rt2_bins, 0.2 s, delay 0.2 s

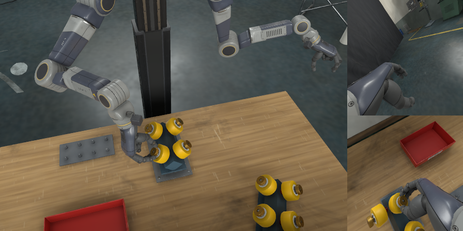R 522 -130 123, 0 70 -71, 51 -61 -60, 17, tips 10 30 123, 28 62 125, 8 64 125, -10 43 56, -22 42 51. L 266 698 81, 19 16 -97, -49 -84 -23, 62, tips 15 -8 124, 24 -85 125, 6 -85 125, -10 -40 67, -21 -39 59. Base. Camera 1009 -188 870, -63 16 -76, 26 97 0

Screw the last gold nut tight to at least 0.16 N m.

0 128 128 128 128 128 128 253 128 128 128 128 128 128 128 128 128 128 128 128 128 128 128 128 128 128 128 128 128 90 128 128 128 128 128 128 128 128 128 128 128 128 128 128 128 128 128 128
